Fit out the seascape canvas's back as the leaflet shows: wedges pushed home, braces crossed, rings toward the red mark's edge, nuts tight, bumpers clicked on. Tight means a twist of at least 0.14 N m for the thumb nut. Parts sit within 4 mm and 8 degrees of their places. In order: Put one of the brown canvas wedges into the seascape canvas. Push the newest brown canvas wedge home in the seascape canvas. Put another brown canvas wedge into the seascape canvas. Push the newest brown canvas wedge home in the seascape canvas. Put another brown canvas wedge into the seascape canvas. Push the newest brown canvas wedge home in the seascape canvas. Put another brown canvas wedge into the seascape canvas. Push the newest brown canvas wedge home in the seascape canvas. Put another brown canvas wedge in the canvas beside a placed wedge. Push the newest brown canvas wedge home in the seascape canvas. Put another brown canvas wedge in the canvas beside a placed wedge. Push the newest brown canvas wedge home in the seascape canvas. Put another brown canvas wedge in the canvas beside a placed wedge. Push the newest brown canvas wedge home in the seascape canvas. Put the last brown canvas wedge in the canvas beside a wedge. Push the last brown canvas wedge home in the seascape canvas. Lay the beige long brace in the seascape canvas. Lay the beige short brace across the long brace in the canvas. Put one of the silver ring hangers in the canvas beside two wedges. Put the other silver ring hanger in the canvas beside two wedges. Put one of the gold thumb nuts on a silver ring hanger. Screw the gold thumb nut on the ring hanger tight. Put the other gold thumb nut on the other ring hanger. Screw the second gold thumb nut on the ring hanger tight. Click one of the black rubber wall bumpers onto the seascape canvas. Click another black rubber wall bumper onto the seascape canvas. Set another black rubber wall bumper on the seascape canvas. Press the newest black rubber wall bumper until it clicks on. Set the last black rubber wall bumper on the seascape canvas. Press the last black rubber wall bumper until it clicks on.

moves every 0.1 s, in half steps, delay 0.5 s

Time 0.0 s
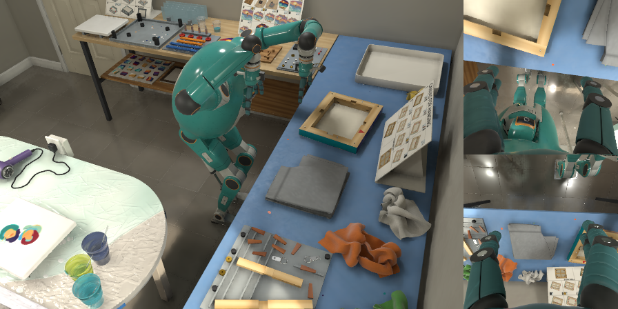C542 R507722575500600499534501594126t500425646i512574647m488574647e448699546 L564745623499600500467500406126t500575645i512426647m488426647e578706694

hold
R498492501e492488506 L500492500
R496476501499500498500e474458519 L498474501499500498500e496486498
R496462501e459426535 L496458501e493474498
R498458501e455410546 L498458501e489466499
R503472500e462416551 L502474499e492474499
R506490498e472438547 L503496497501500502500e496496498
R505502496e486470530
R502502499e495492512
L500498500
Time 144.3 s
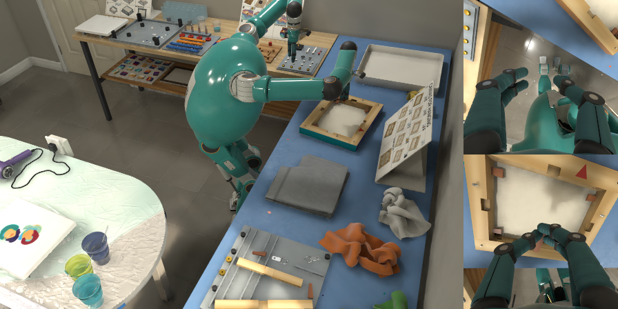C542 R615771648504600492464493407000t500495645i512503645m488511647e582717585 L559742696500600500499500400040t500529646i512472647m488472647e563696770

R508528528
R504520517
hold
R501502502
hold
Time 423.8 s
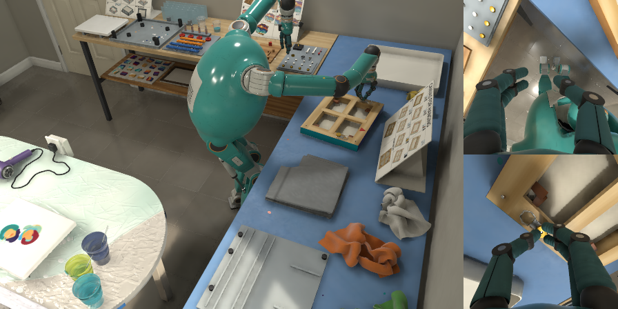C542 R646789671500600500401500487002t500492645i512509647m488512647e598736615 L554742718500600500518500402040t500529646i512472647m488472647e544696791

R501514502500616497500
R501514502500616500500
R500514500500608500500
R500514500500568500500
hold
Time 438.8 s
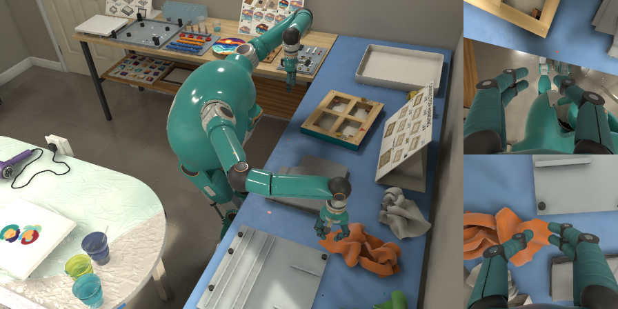C542 R565782454500600500410500543023t500480646i512519646m488519647e494724475 L549742631500600500476500403040t500529646i512472647m488472647e570696701

R500500500
hold
hold
hold
R501500502
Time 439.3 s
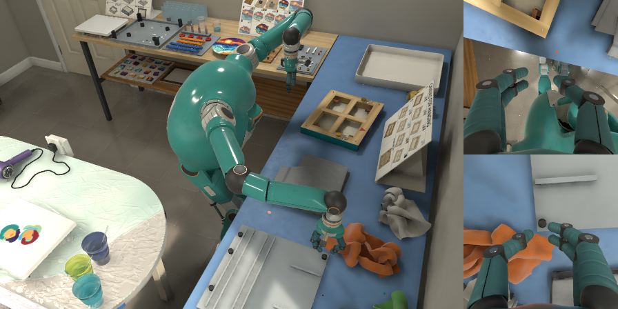C542 R562788449500600500410500543023t500480646i512519646m488519647e492727474 L549742631500600500476500403040t500529646i512472647m488472647e570696701

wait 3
R498512501500498500500
R498526501
R500536500
R500538497
R499532498
R500522500
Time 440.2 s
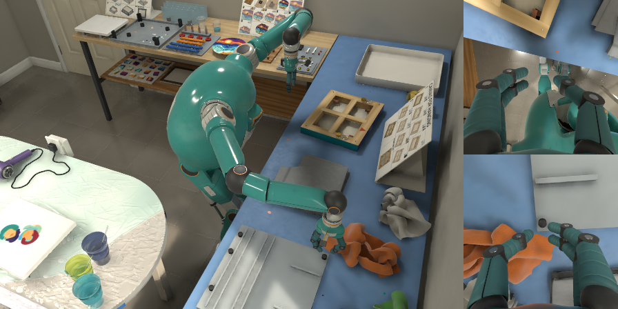C542 R562788449500600500410500543023t500480646i512519646m488519647e492727474 L549742631500600500476500403040t500529646i512472647m488472647e570696701

R500514500
R500508500
R500504500
hold
hold
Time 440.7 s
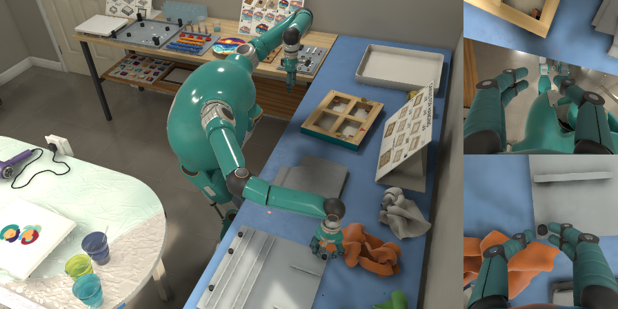C542 R562797449500600500409500542023t500480646i512519646m488519647e492730474 L549742631500600500476500403040t500529646i512472647m488472647e570696701

hold
hold
R500500500
R500502500
hold
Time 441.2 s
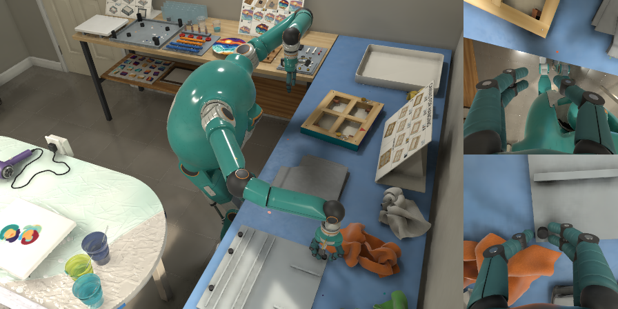C542 R562799450500600500409500542023t500480646i512519646m488519646e492731474 L549742631500600500476500403040t500529646i512472647m488472647e570696701

hold
R500502500
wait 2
Rt500505500i500496501m500496501
hold
Rt500505500i500496500m500495500
Rt500505500i500494500m500494500
Rt500505500i500494500m500494500
Rt500505500i500495500m500494500
R502502499t500503499i500498499m500497499
Rt500506497i500495498m500495498
Rt500510495i500492496m500492496
Rt500511495m500491496
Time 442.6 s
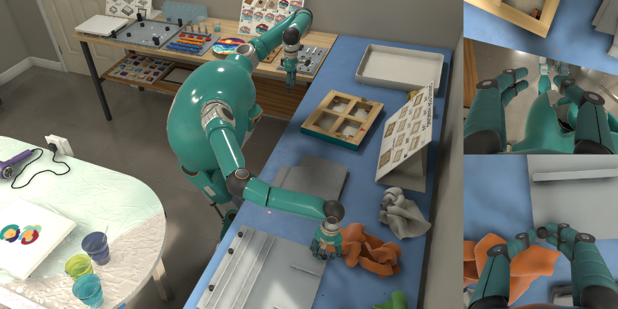C542 R562799450500600500409500542013t500485646i512515647m488515647e492731474 L549742631500600500476500403040t500529646i512472647m488472647e570696701

R500500500t500511495i500491496m500490496
R500500500i500492497m500491497
hold
hold
R500496500
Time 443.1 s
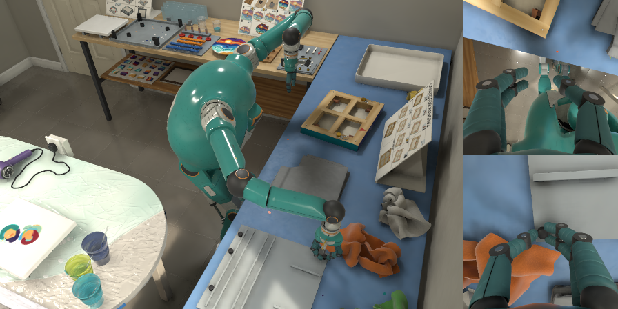C542 R562799449500600500409500542008t500488645i512513647m488513647e492731474 L549742631500600500476500403040t500529646i512472647m488472647e570696701

R500490500
R503474503
R504460507500498500500
R508450522
R515448540
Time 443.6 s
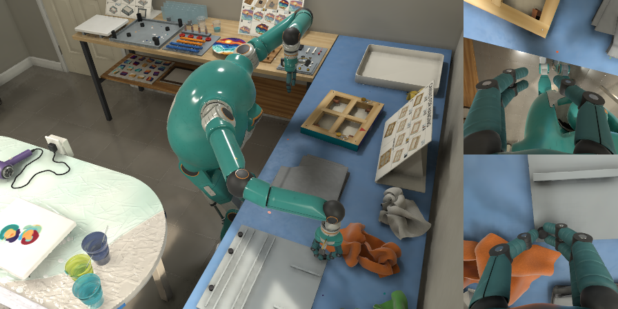C542 R562799450500600500409500542007t500488645i512512646m488513647e492731474 L549742631500600500476500403040t500529646i512472647m488472647e570696701

R525458560498498501500
R533470579
R537478589500498500500
R540482592
R541482594501498502500
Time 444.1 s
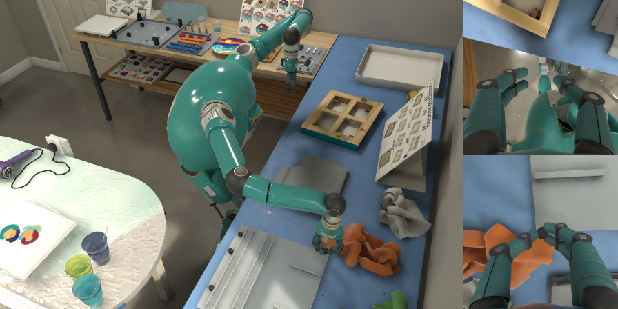C542 R563791452500600500409500541007t500488645i512512646m488513647e492728474 L549742631500600500476500403040t500529646i512472647m488472647e570696701

R539482595501496502500
R539484595500496500500
R539484595
R539482595500498500500
R539482595503496500500
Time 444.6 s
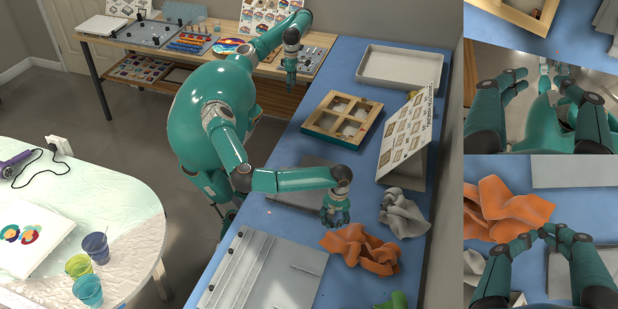C542 R572782473500600499408501540007t500488645i512512646m488513647e497727475 L549742631500600500476500403040t500529646i512472647m488472647e570696701

R540482592
R541482594500498500500
R541482597
R538484594500496500500e559484547
R533484582e550472544
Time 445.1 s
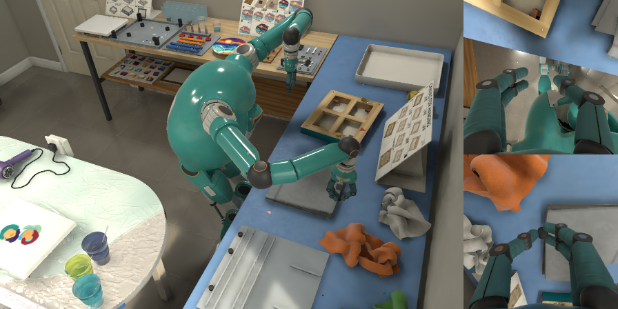C542 R582777500500600499407500538007t500488645i512512646m488513647e511729481 L549742631500600500476500403040t500529646i512472647m488472647e570696701

R528486570e544480542
R522492550
R513494531
R505498515500498500500
hold
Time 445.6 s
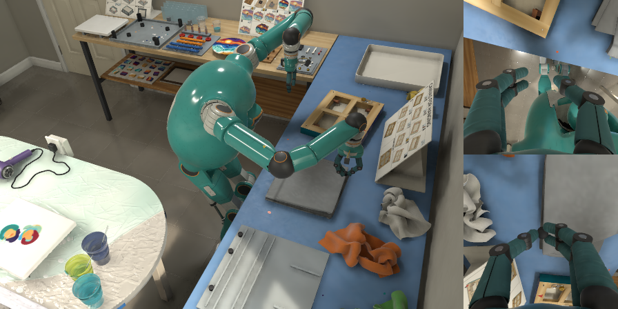C542 R593773526500600500406500535007t500488645i512512646m488513647e528729493 L549742631500600500476500403040t500529646i512472647m488472647e570696701

R500500500
hold
B500500501
B500502511
B499505528
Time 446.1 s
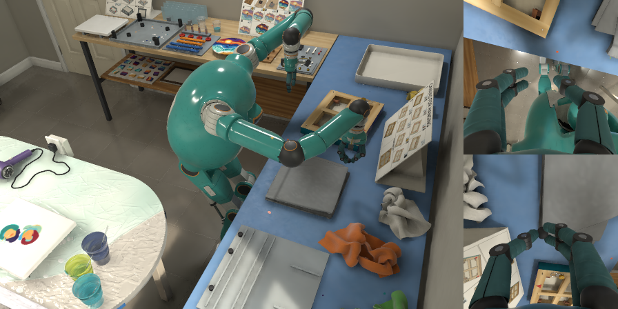C542 R598770539499600500406500534007t500488645i512512646m488513647e536726501 L549742631500600500476500403040t500529646i512472647m488472647e570696701

B498508545
Rt500510496m500490496 B498510554
B498510555
B498508548
R500500497 B498505532
B499502513
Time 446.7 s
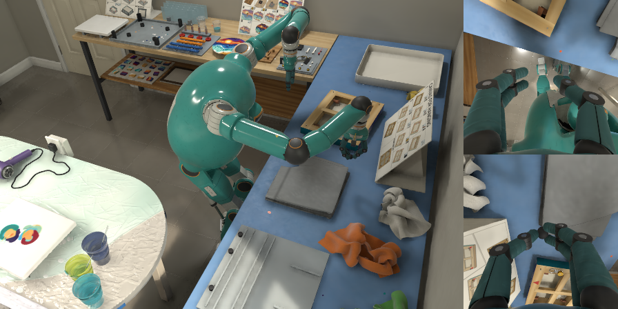C542 R602770547500600500404500528007t500488645i512512646m488513647e540726504 L548742636500600500481500402040t500529646i512472647m488472647e566696706

hold
hold
hold
hold
hold
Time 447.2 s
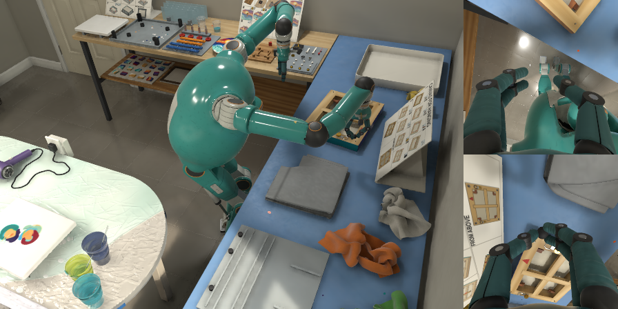C542 R611770576499600499401500512007t500488645i512512646m488513647e559726524 L543742654500600500498500400040t500529646i512472647m488472647e548696727

hold
hold
R505502509500498500500
R508506519500496500500
R514512535500494500500
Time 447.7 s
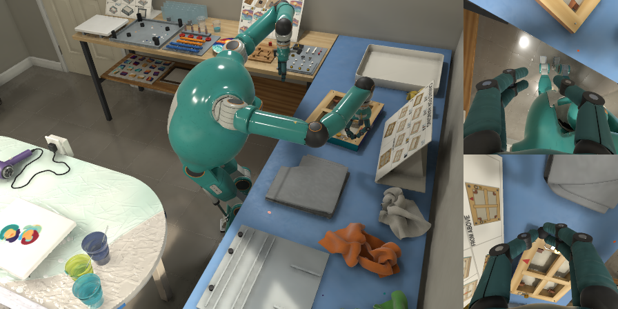C542 R611770575500600500401500512007t500488645i512512646m488513647e559726524 L543742654500600500498500400040t500529646i512472647m488472647e548696727

R519518547500492500500
R521526553500492497500
R523532554500494497500
R519534544
R516532534
R511526522
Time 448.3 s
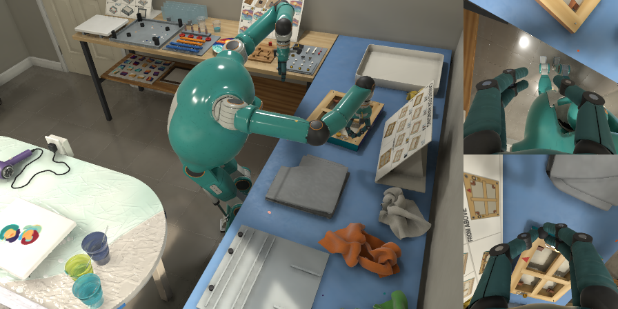C542 R613772579499600500400499509007t500488645i512512646m488513647e561726528 L543742654500600500498500400040t500529646i512472647m488472647e548696727

R506516513
R502508506
hold
hold
hold
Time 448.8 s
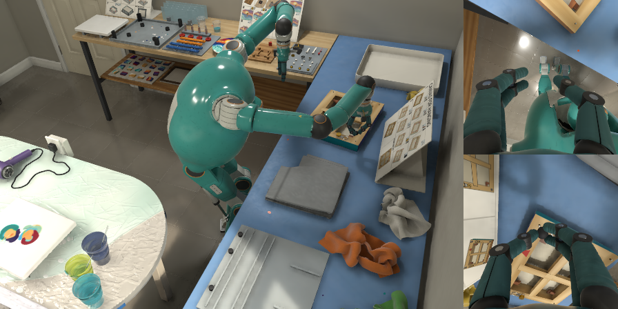C542 R618780592500600500400500505007t500488645i512512646m488513647e565730541 L543742654500600500498500400040t500529646i512472647m488472647e548696727

hold
hold
hold
R499500498
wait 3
R502508496503500503500
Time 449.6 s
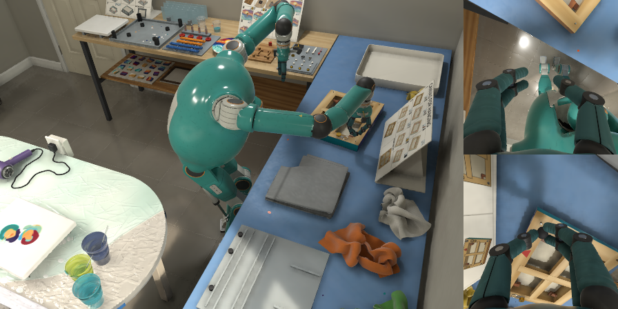C542 R619782594500600500400500505007t500488645i512512646m488513647e566731542 L543742654500600500498500400040t500529646i512472647m488472647e548696727

R505516493506500508500
R505524493509500511500
R505526493508500509500
R502520496505500506500
R502510499
hold
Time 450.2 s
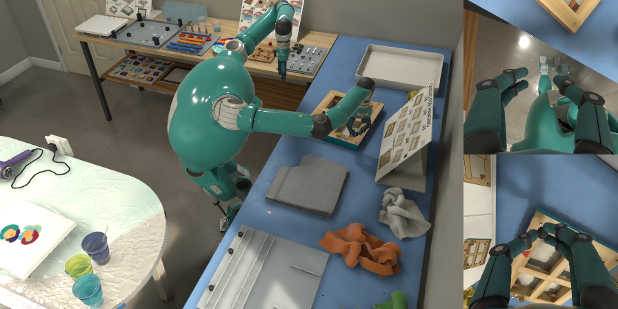C542 R619783593500600501400500505007t500488645i512512646m488513647e566731542 L543742654500600500498500400040t500529646i512472647m488472647e548696727

R500502500
hold
hold
R500502500
R501504502
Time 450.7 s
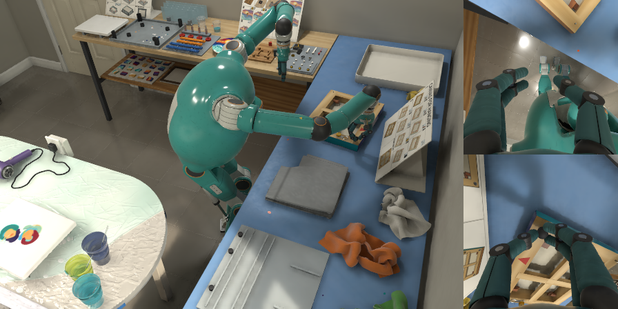C542 R620788592493600506400492505007t500488645i512512646m488513647e565735543 L543742654500600500498500400040t500529646i512472647m488472647e548696727

R500506503500502500500
R500506503
R500506503
R500506503
hold
R500504500
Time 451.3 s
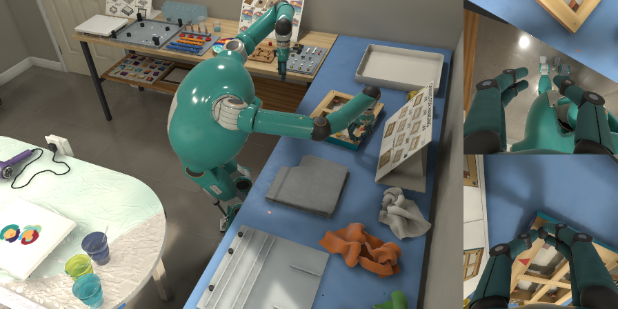C542 R620789593493600506400492505007t500488645i512512646m488513647e565735543 L543742654500600500498500400040t500529646i512472647m488472647e548696727

R500506500
hold
R500502500
Ri500493498
hold
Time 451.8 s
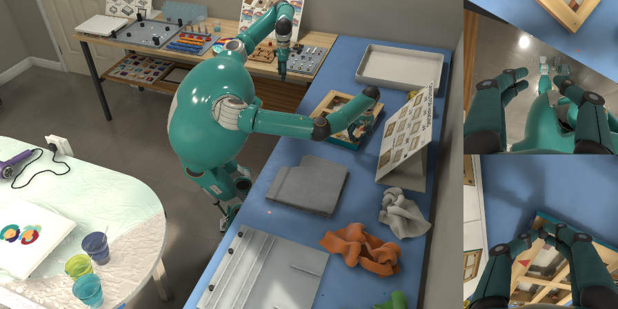C542 R620790593493600506400493506007t500488645i512512646m488513647e566736543 L543742654500600500498500400040t500529646i512472647m488472647e548696727

hold
hold
Rt500505498i500497499m500495498
Rt500501500i500500499m500499500
Rt500498500i500502500m500502500
